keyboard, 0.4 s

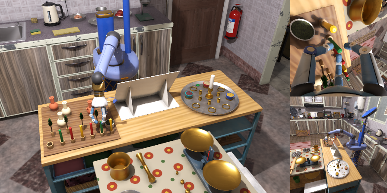R -257 1058 1200, 3 90 -44, -44 -38 -81, 32, tips 0 -24 146, 21 12 147, -21 12 146. Base. Camera 1176, 0 59 81, 100 0 0

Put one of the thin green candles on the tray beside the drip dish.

> f1 x17 thumb 0 10 0 index -10 -6 0 middle 9 -5 0
